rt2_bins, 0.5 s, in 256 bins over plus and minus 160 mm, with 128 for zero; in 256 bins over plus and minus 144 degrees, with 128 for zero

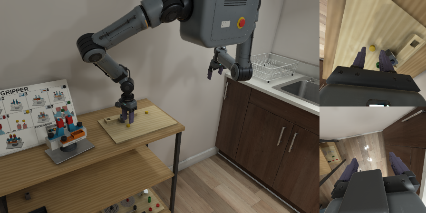R 350 -446 164, 24 -21 -95, -3 -98 20, 94. L 274 301 57, 0 0 -100, 96 28 0, 40. Base. Camera -788 855 775, 72 -52 -47, -57 -82 4

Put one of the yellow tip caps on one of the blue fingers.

0 128 128 128 128 128 128 0 127 128 103 128 128 121 147 128 128 128
